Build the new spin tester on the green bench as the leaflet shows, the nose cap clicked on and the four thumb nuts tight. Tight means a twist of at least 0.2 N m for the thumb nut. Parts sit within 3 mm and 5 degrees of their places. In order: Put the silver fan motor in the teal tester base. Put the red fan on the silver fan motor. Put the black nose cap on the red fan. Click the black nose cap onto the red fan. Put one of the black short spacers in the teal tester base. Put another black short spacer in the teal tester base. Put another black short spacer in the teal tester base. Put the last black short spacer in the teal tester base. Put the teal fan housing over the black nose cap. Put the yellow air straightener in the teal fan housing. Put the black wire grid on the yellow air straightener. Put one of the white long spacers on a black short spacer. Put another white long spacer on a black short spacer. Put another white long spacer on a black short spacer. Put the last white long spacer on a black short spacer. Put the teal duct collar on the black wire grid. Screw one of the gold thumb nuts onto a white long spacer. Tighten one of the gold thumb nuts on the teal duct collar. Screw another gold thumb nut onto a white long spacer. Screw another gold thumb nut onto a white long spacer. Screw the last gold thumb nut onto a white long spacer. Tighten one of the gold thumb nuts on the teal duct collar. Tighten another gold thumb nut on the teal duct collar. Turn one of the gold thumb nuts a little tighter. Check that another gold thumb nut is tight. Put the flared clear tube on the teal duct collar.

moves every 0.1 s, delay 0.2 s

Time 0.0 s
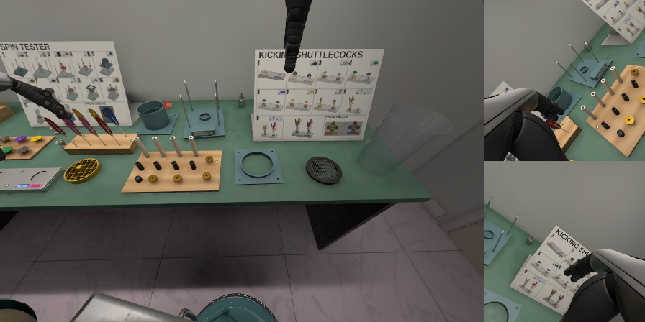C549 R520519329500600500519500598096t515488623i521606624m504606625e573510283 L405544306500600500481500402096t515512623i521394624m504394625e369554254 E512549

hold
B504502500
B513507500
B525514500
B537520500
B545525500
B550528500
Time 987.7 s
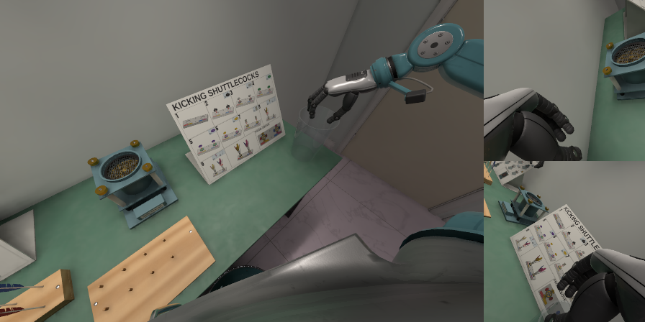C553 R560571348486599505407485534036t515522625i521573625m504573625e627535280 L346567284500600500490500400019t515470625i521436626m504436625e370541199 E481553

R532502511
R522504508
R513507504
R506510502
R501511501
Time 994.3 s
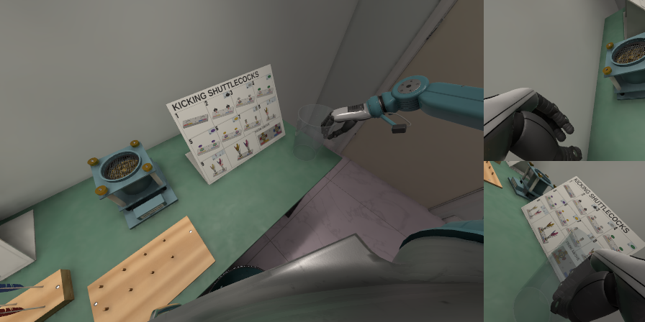C553 R577599357487599505407486533000t516541624i520553625m505553626e625536283 L346567284500600500490500400019t515470625i521436626m504436625e370541199 E481553

hold
hold
Ri494486493
hold
hold
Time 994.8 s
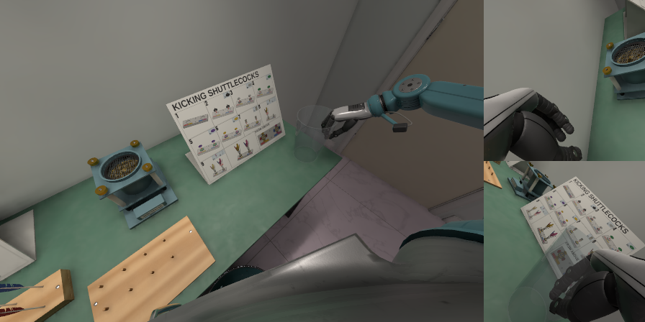C553 R577599357487599505407486533000t517540624i526551624m503553626e626536283 L346567284500600500490500400019t515470625i521436626m504436625e370541199 E481553

R500500500501500502500
R500499500501500503500i502483492
R501499500502500504500
R501499500502500504500
R501500499502500504500
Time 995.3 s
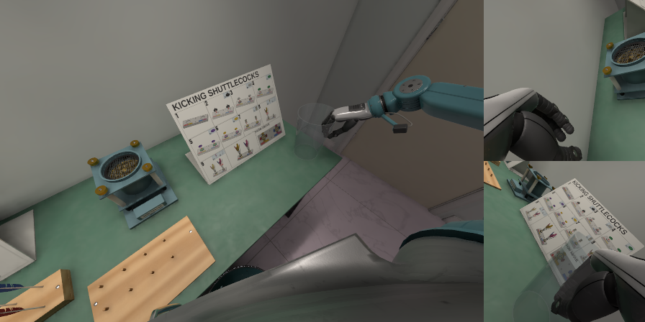C553 R577599357485599506407484533000t515541624i519553625m503552626e626536283 L346567284500600500490500400019t515470625i521436626m504436625e370541199 E481553

R501499500501500504500t501527487i497484492
R501499500
hold
Ri494487494
hold
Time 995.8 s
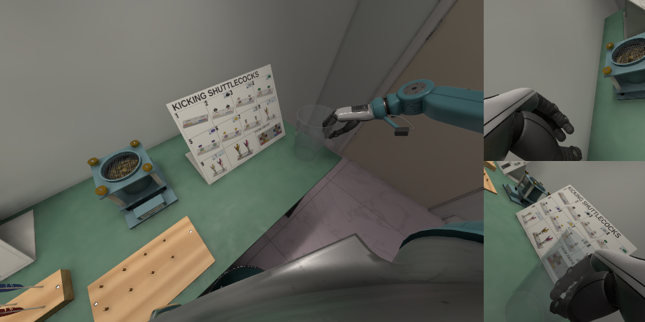C553 R578598357479597508408477533000t516540624i526552624m503553626e626537282 L346567284500600500490500400019t515470625i521436626m504436625e370541199 E481553

hold
R500499499501501502500i499484492m502488493
R500499499502502504500
R500499498502502505500
R501499498502502505500i494487493
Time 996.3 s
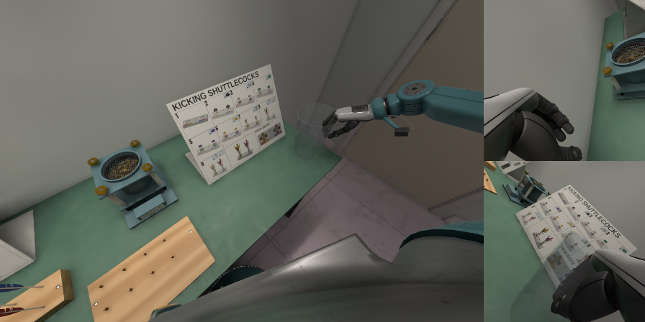C553 R578598357478597509409476533000t516541624i522553625m504553626e626537282 L346567284500600500490500400019t515470625i521436626m504436625e370541199 E481553

R501500499502502506500
R501500499502502506500
R500500498502502505500
R500499498502501504500t505526488i501484493
hold
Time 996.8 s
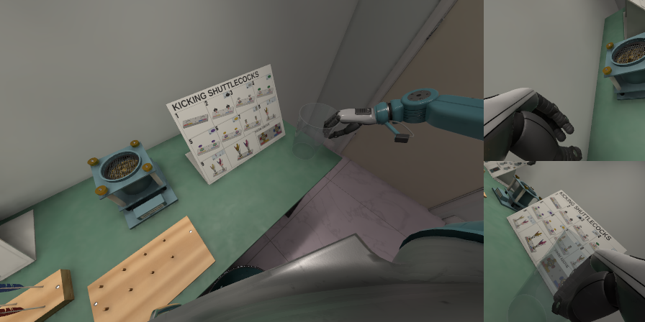C553 R578598356470594513413467536000t514541624i518553624m506553626e627537279 L346567284500600500490500400019t515470625i521436626m504436625e370541199 E481553

hold
hold
hold
hold
hold
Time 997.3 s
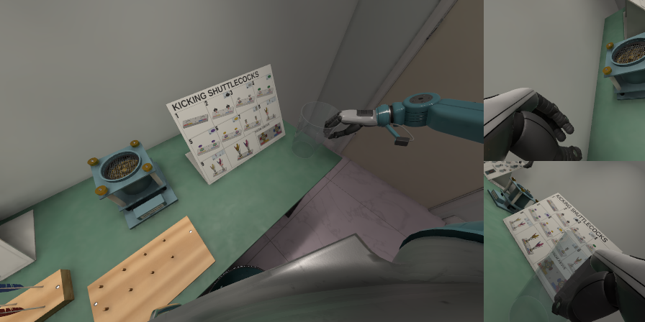C553 R578598356467593515414464536000t513541624i517553624m506553626e628538278 L346567284500600500490500400019t515470625i521436626m504436625e370541199 E481553

hold
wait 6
Ri502483492m499487493
hold
Ri500485493
Ri496489495m502489494
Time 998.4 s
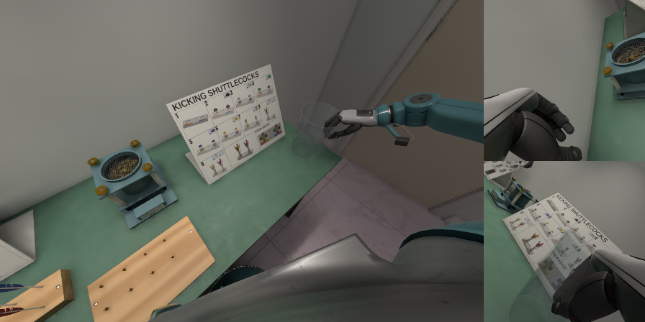C553 R577598356467593515414464536000t515541624i522552625m504553626e628538278 L346567284500600500490500400019t515470625i521436626m504436625e370541199 E481553

hold
Ri498486493
Rm500488493
hold
Ri500484493m499488493
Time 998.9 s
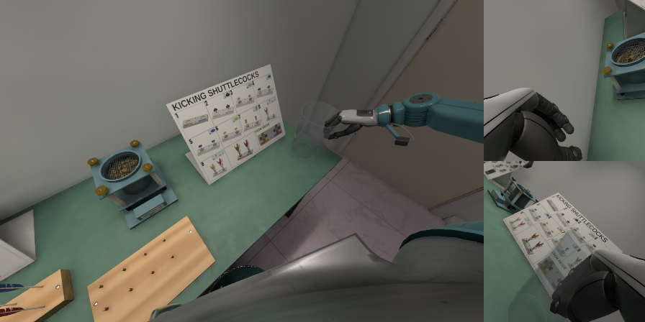C553 R577598356467593514414464536000t516541624i520553625m506553626e628538278 L346567284500600500490500400019t515470625i521436626m504436625e370541199 E481553

hold
hold
hold
hold
hold
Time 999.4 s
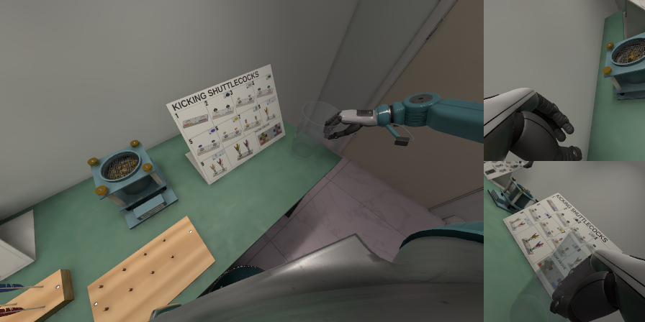C553 R578598356467593514414464536000t516541624i521553625m505552625e628538278 L346567284500600500490500400019t515470625i521436626m504436625e370541199 E481553

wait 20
Rt501527487i499485493m500489494
hold
Ri497486494
Ri496490496m498486492
hold
Ri498486493
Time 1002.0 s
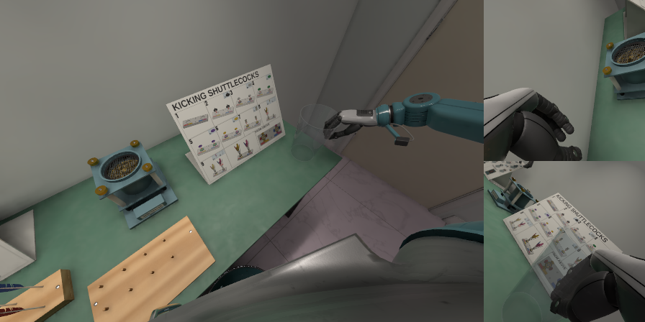C553 R577598356467593514414464536000t516541624i522552625m507554626e628538278 L346567284500600500490500400019t515470625i521436626m504436625e370541199 E481553

hold
hold
Rt502524489m498487493
Rt502522491i501487494m498489494
Rt502520492i501488495m500493497
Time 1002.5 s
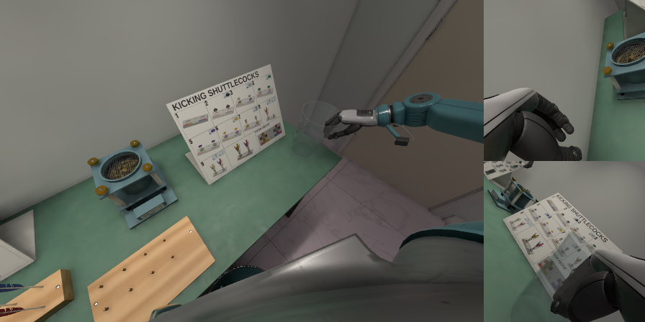C553 R578598356467593514414464536000t516541624i519553625m506552625e628538278 L346567284500600500490500400019t515470625i521436626m504436625e370541199 E481553

Rt501519492i500489495m503498499
Rt500518493i499491496
Rt500517493m501495497
Rt500516494m501492496
Rt501515494i499492497
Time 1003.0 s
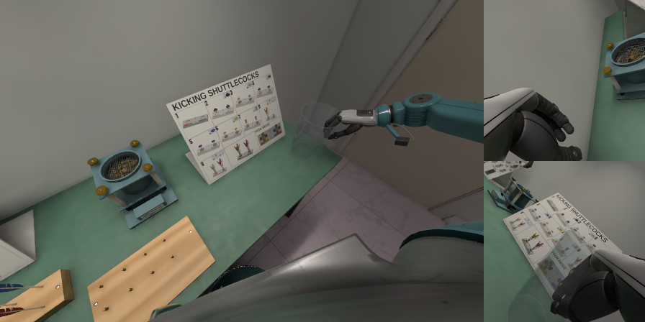C553 R578598356467593514414464536000t515541624i521553625m504554626e628538278 L346567284500600500490500400019t515470625i521436626m504436625e370541199 E481553

hold
hold
Ri500492497
hold
hold
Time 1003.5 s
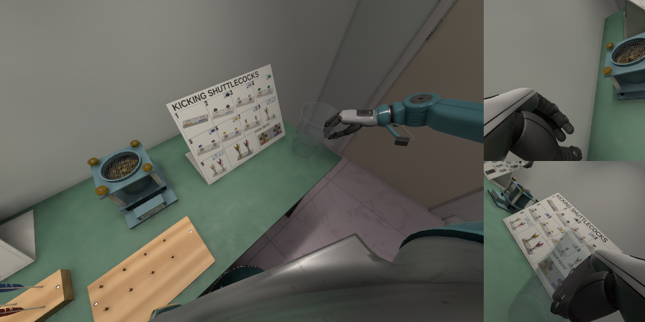C553 R577598356467593515414464536000t515540624i521553625m504553626e628538278 L346567284500600500490500400019t515470625i521436626m504436625e370541199 E481553

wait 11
Rt500514495i499493497
hold
hold
hold
hold
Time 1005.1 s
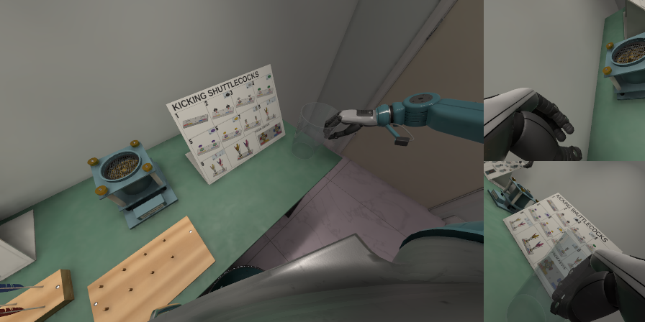C553 R578598356467593515414464536000t515540624i521553625m504553626e628538278 L346567284500600500490500400019t515470625i521436626m504436625e370541199 E481553

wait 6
R499495499
R498491499
R497486499499500500500
R496482499498500499500
R494480498
R491480497499499500500
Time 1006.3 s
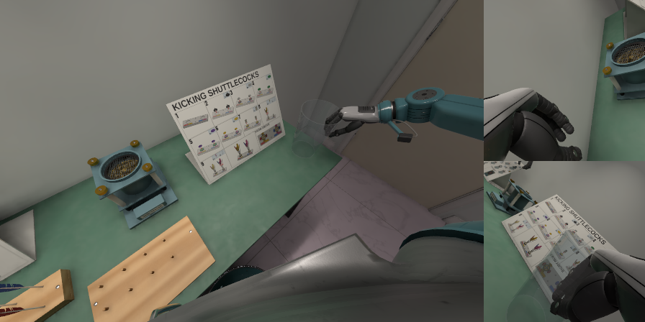C553 R577594356467594513414465536000t515540624i521553625m504553626e628538277 L346567284500600500490500400019t515470625i521436626m504436625e370541199 E481553

R487481496499499500500
R483483496499499500500
R477486496499498500500
R473488495
R471488494500498501500
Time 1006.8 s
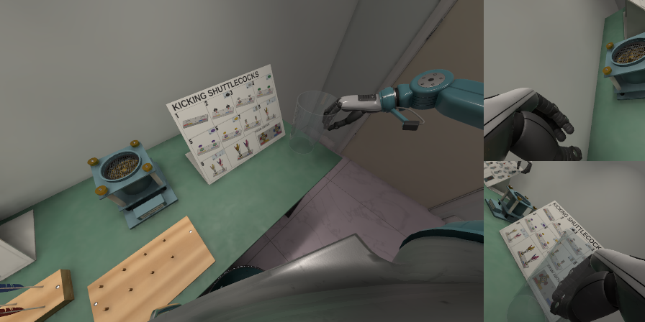C553 R570585354469594511413467536000t515540624i521553625m504553626e629537276 L346567284500600500490500400019t515470625i521436626m504436625e370541199 E481553

R471488493501498501500
R470488493501498501500
R470489492500498501500
R470488493500498501500
R470488493500498501500
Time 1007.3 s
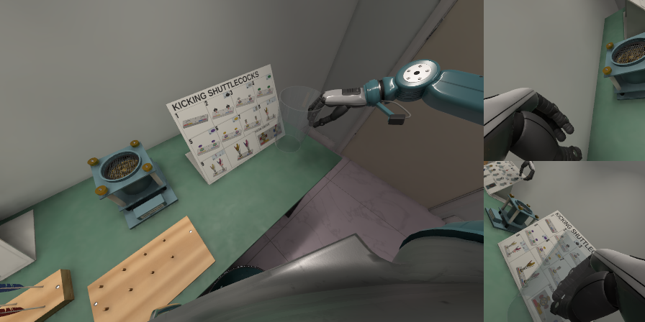C553 R555579350468594510412467533000t515540624i521553625m504553626e628536279 L346567284500600500490500400019t515470625i521436626m504436625e370541199 E481553

R471488493500498501500
R471489493500498500500
R471489493500498500500
R471489492501498501500e493492513
R471489491501498501500
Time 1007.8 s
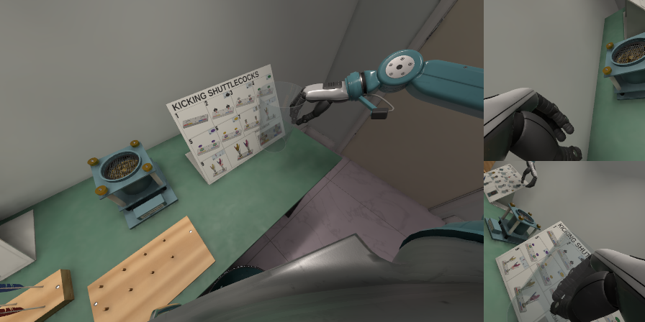C553 R539574346468595508410467530000t515540624i521553625m504553626e625534284 L346567284500600500490500400019t515470625i521436626m504436625e370541199 E481553

R472490489500498501500
R472491489500498501500
R471490489500498501500e490490514 Le499500500
R472489487500498501500
R473490486501498500500
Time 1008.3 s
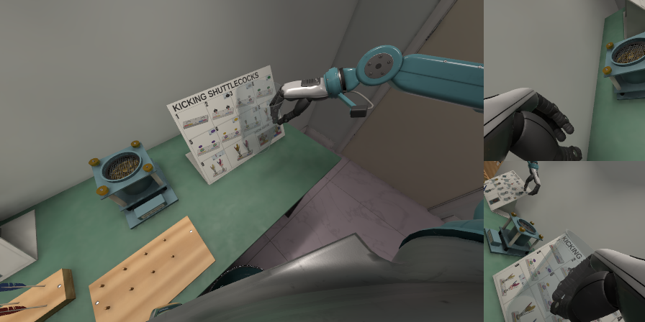C553 R524570341467594507409467526000t515540624i521553625m504553626e621532292 L346568284500600500490500400019t515470625i521436626m504436625e370541199 E481553

R473491485500498500500
R473492485500498501500
R474491485500498501500
R474491484500497501500
R474491484e482484513
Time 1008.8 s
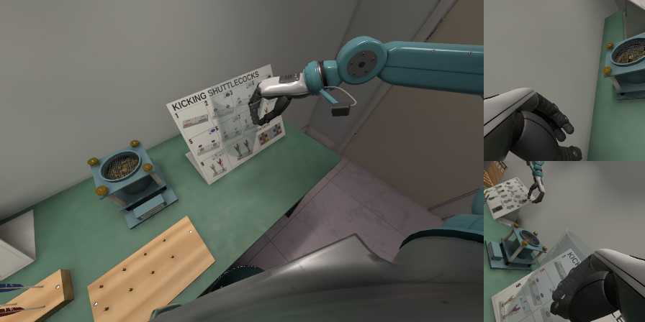C553 R509564333467594506408467523000t515540624i521553625m504553626e614525299 L346567284500600500490500400019t515470625i521436626m504436625e370540199 E481553

R473492484501498501500
R473492485501498501500
R473492485500498501500
R473492486500498501500
R473492486500498500500
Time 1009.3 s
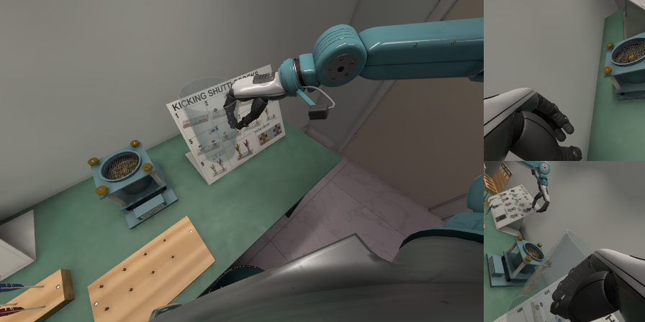C553 R495560325467594505408467519000t515540624i521553625m504553626e605517306 L346568284500600500490500400019t515470625i521436626m504436625e370540199 E481553

R473492487500498500500
R472492488500498501500e473485510
R472494490500498501500
R473495492501498501500
R474495494500498501500
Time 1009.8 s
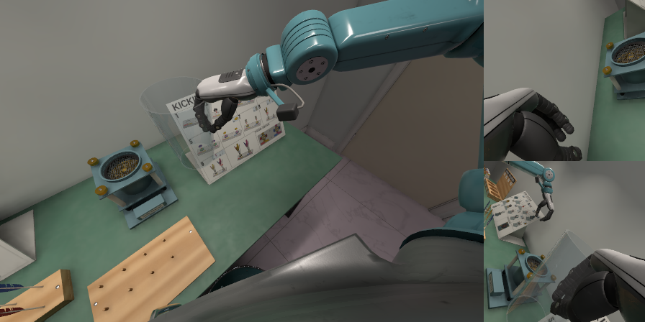C553 R481556318467594503407467516000t515540624i521553625m504553626e592510312 L347567284500600500490500400019t515470625i521436626m504436625e370540199 E481553

R474496495500498501500
R474497497500498501500
R474498498500498501500
R474498499500498501500e473495505
R474498500 Le500502501
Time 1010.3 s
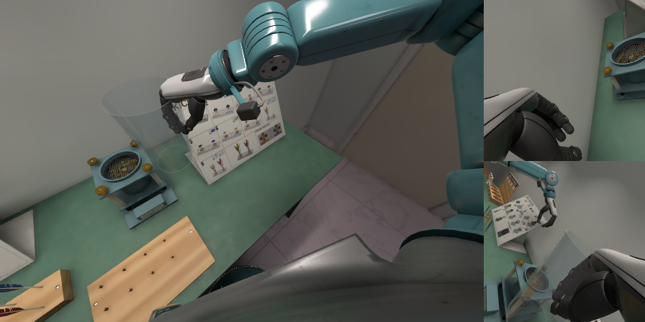C553 R467555315467594502406467512000t515540624i521553625m504553626e578506317 L347567284500600500490500400019t515470625i521436626m504436625e370540199 E481553

R473498501501499501500
R473500502500498500500
R472498503
R473499502501498501500
R473499502e473500500
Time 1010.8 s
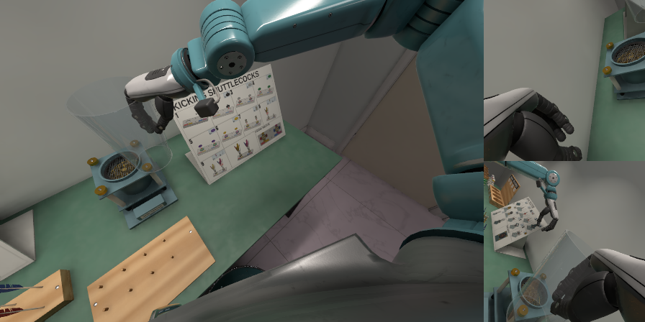C553 R452555315467594501406467509000t515540624i521553625m504553626e563505319 L347567284500600500490500400019t515470625i521436626m504436625e370541199 E481553

R473499502500499501500
R472499502500498501500
R473500502
R475499502500499501500
R477498502500499501500
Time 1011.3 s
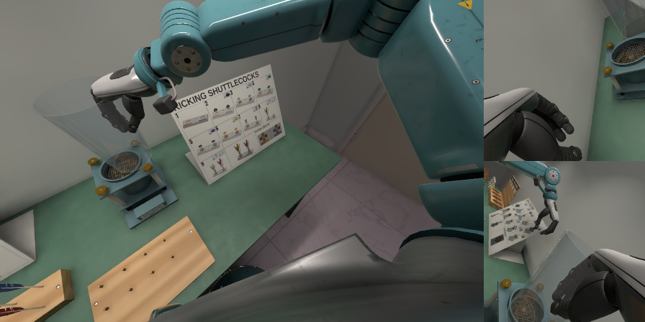C553 R437555316467594500406467506000t515540624i521553625m504553626e549507319 L346568284500600500490500400019t515470625i521436626m504436625e370541199 E481553

R481499501
R485501501501499501500
R488503501
R491505501
R493505501
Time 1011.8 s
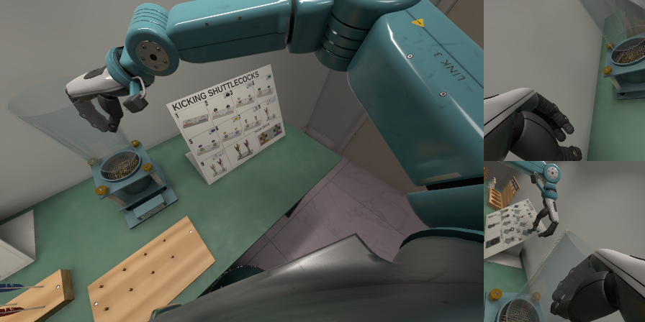C553 R427555316467594499406467504000t515540624i521553625m504553626e538512319 L347568284500600500490500400019t515470625i521436626m504436625e370541199 E481553

R494504501e493499498
hold
hold
hold
hold
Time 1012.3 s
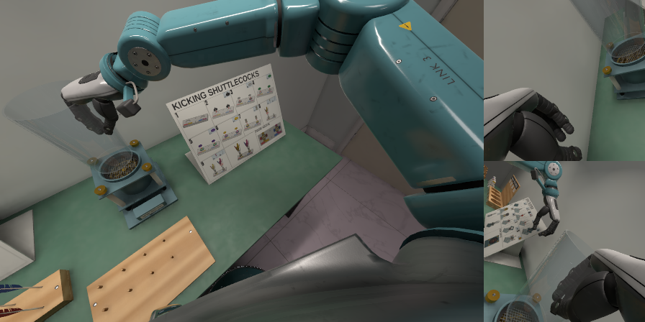C553 R424557316467594500406467504000t515540624i521553625m504553626e534512318 L347567284500600500490500400019t515470625i521436626m504436625e370541199 E481553

hold
R501501500
R502504500500500500500
R502506499
R502508499
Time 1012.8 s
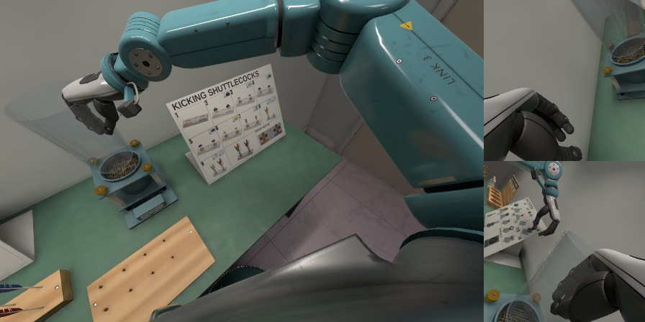C553 R424557317467594500406467504000t515540624i521553625m504553626e535512318 L347567284500600500490500400019t515470625i521436626m504436625e370541199 E481553

R501508500
R501507500t501515494i500494498
R500505500
R500504500
hold
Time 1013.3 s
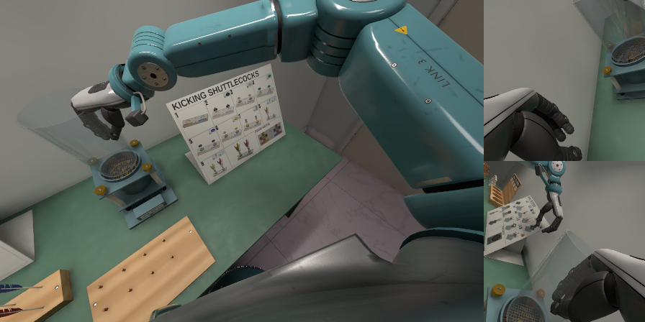C553 R425562316467594500406467504000t515540624i522553625m504553626e535513318 L347567284500600500490500400019t515470625i521436626m504436625e370541199 E481553

hold
R500499500
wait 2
R500501500
R500502500
R500503500
R500503500
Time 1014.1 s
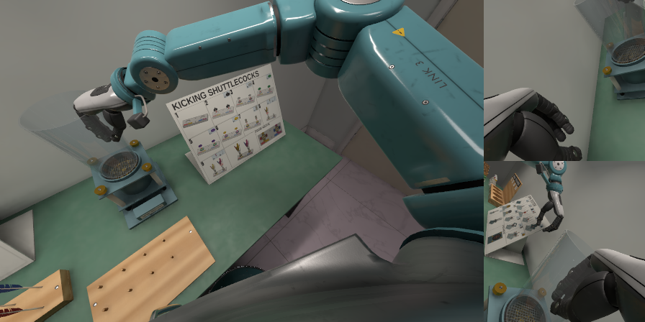C553 R425563316467594500406467504000t515540624i522553625m504553626e535514318 L347567284500600500490500400019t515470625i521436626m504436625e370541199 E481553

R500504500
R500503500
R500503500
R500502499
R500501499
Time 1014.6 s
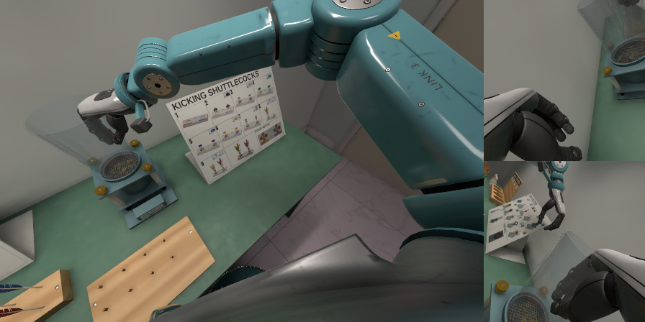C553 R425565316467594500406467504000t515540624i522553625m504553626e534515319 L347567284500600500490500400019t515470625i521436626m504436625e370541199 E481553

R500500500
hold
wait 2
R500500500
R500501500
R500502500
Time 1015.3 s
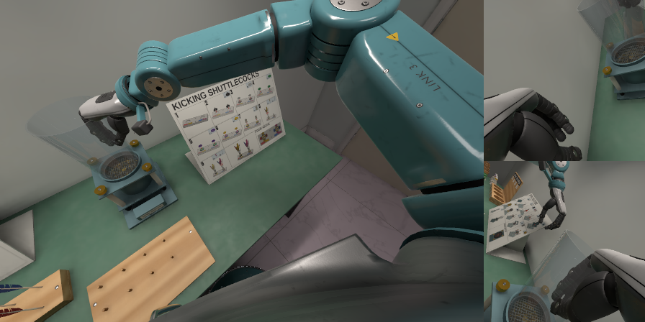C553 R425566316467594500406467504000t515540624i522553625m504553626e534515319 L347567284500600500490500400019t515470625i521436626m504436625e370541199 E481553

R500502501
hold
R500500500
hold
R500500500
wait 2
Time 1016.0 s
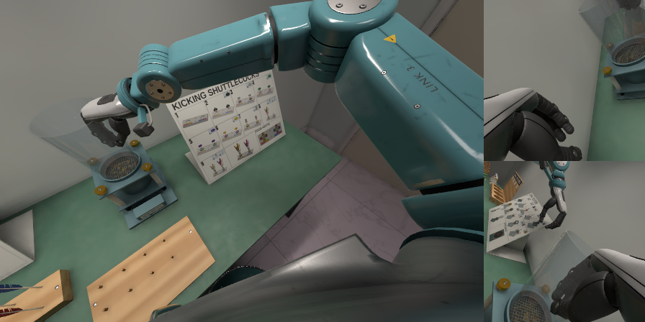C553 R425567316467594499406467504000t515540624i522553625m504553626e534516319 L347567284500600500490500400019t515470625i521436626m504436625e370541199 E481553

hold
R500501500500500500500t501511496i499495498m500494497
Rt500504499i500498499m500498499
Rt500499500i500501500m500501500
Rt500499500i500501500m500501500
Rt500498500i500502500m500502500
Rt500498500i500502500m500502500
Rt500494500i500506500m500507500
Rt500489500i500513500m500512499
Rt500485500i500520499m500514499
Rt500489500i499519499m500511500
Ri499506500
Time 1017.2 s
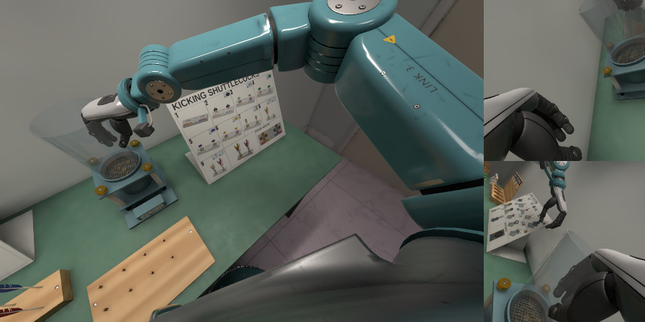C553 R425567316467594499406467504014t515532625i522561625m504561626e534516319 L347567284500600500490500400019t515470625i521436626m504436625e370541199 E481553

Ri499498501
Ri500495501m500501500
hold
hold
R500493500t500495500i500505500m500505500 L503495498t500505500i500495500m500495500
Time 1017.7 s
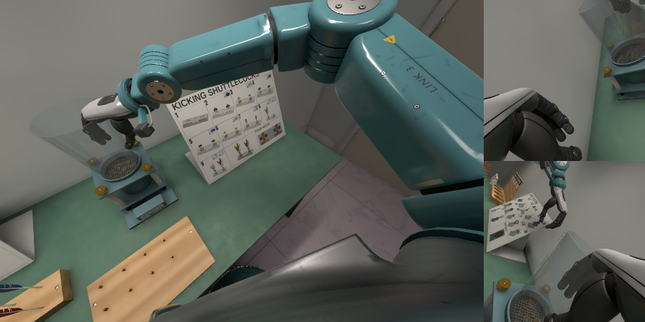C553 R425567316467594500406467504037t515521624i521573625m504572626e534516319 L347567284500600500490500400019t515470625i521436626m504436625e370541199 E481553

R500486500t500489500i500511500m500511500 L506490496t500511500i500490500m500489500
R501480500t500489500i500511500m500511500 L508487495t500515500i500485500m500485500
R501477500 L508488494t500516500i500485500m500485500
R502473500i500502500e503487498 L508488494
R502470500 L508489494
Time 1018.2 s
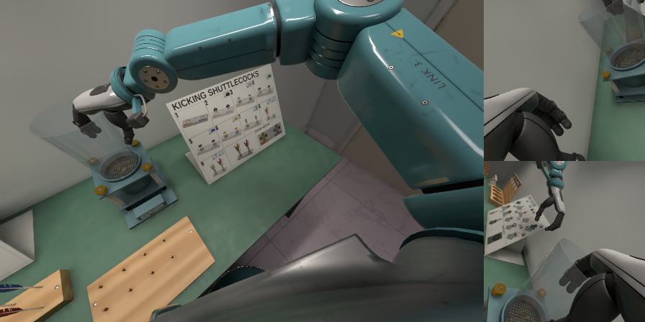C553 R425561316467594500406467504057t515511625i521583625m504583626e535514319 L349563282500600501490500400044t515482625i521423626m504423625e370539197 E481553

R503469499 L508489492
R503470499 L508491491
R504472499 L508491490
R507474499 L508491490
R516481497e516487499 L508492489
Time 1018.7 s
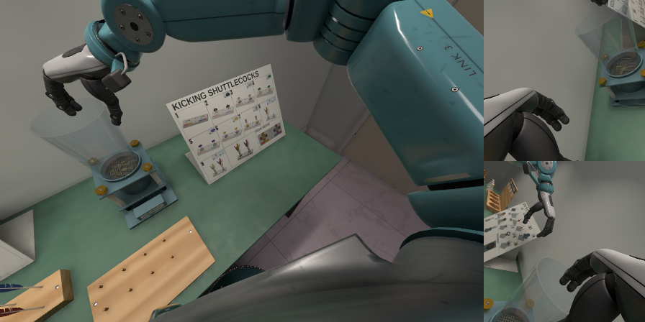C553 R426546316467594500406467504060t515509625i521584625m504584626e537509317 L353558278499600500490500400059t515491625i521416626m504416625e371535192 E481553

R525489494 L507493489
R531494491 L508492488
R533497491 L508493488
R533497491 L507492488
R534497490e533492497 L507493488
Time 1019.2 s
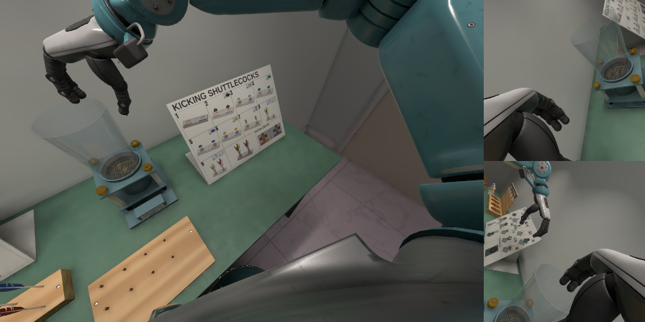C553 R437539314466594500406467504060t515509625i521584625m504584626e546504318 L357554273499600500490500400060t515491625i521416626m504416625e373527185 E481553

R533497491 L507493489
R530497492 L506494491
R524497494 L503496495
R517498495
R508499497
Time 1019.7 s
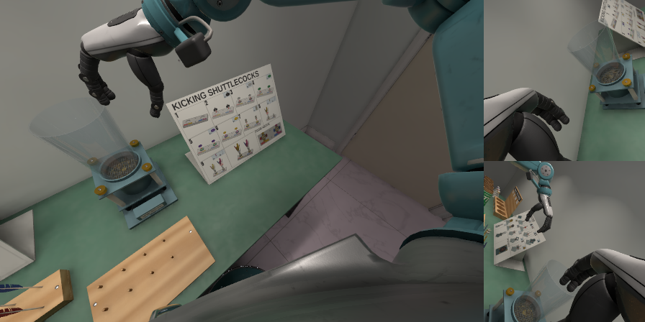C553 R454537309466594500406466504060t515509625i521584625m504584626e564500316 L361550267499600501490500400060t515491625i521416626m504416625e377520178 E481553

R502500499
L500500500
hold
hold
hold
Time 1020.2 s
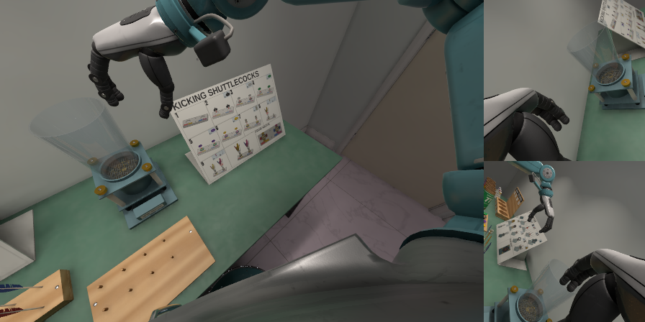C553 R458536308467594500406467504060t515509625i521584625m504584626e568500316 L361550267500600500490500400060t515491625i521416626m504416625e377520178 E481553

hold
hold
hold
hold
